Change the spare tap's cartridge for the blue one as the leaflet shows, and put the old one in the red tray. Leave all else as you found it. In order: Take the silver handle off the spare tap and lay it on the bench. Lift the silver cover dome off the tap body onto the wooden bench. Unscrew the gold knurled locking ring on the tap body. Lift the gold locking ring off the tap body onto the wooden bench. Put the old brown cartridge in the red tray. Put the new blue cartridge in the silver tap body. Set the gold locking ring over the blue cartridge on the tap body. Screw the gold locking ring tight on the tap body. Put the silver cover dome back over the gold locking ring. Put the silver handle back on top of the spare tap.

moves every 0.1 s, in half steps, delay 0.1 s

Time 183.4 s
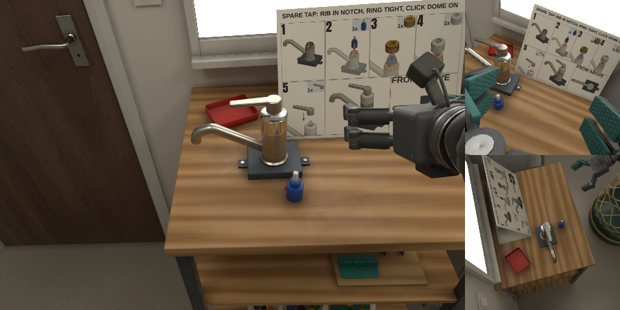C543 R552581354494550586600499507112e666512326

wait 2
R497500505499502502500
R493500515496508502500
R492498523493512503500
R488500530491516506500
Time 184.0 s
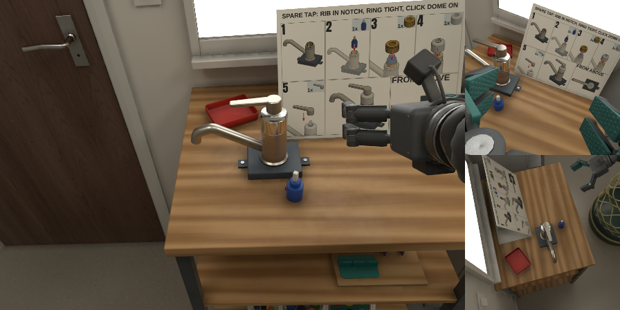C543 R551581355496551586600500505112e665512327

R485500538490520508500
R480500546489526510500
R476500551486530510500
R475502553486532510500
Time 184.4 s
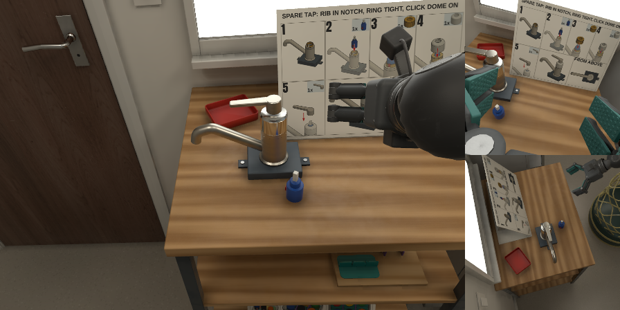C543 R548581364506558581599506489112e658512330

R474504555485534512500
R472506555484536514500
R469508556484538514500
R467510555484540514500
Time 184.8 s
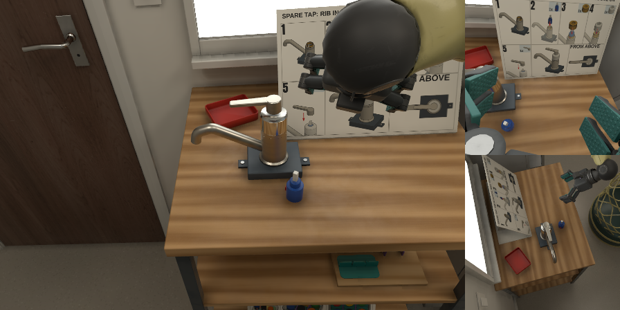C543 R542582376521569570592511462112e647513335

R465510554484542514500
R463512550484540514500
R462514547482540512500
R461512542484540514500
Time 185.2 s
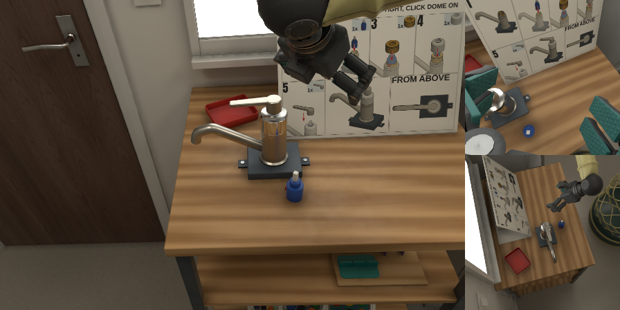C543 R535584388532580551573513433112e633518341

R462512537485538512500
R462512533486534510500
R464512529486532510500
R465510525489530510500
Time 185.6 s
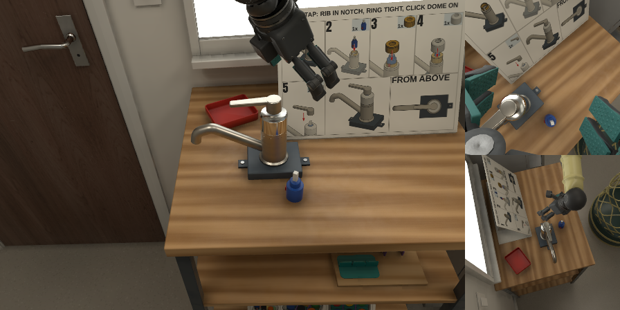C543 R526587397537588529549508413112e619524346

R468510520490526508500
R472508518491522506500
R476506515493518507500e469512504
R481504511494516506500
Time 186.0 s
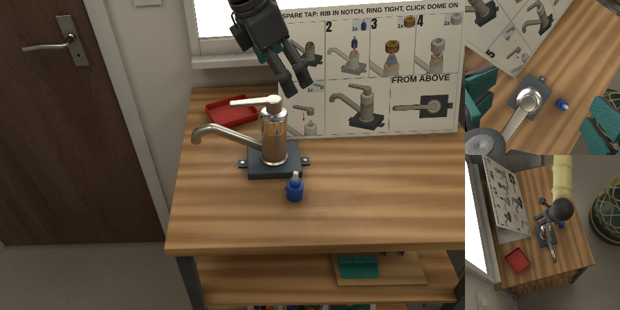C543 R519590402536593513529502404112e609529350

R485502505495512504500
R491502503
R498502503500502500500
R500500500
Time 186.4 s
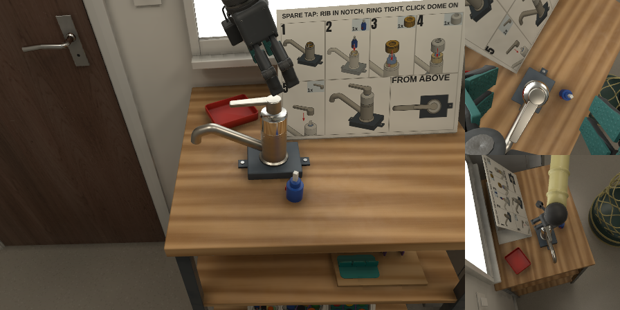C543 R516590404534594506521499402112e605531350

hold
hold
hold
R506522502499500502460e503486492
R512546503501502503460e506488494
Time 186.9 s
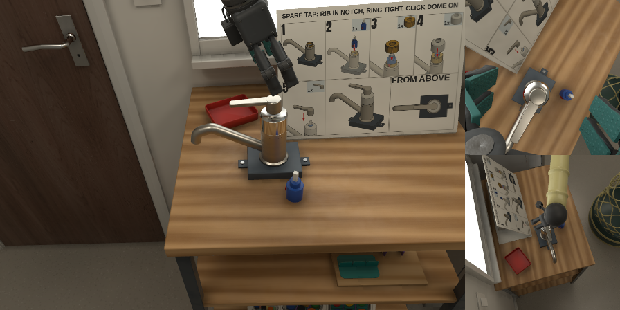C543 R516591404534594506520499402112e605531350

R511556502502502501460e508504505
R504554500500500500469
R500542500
R498526499
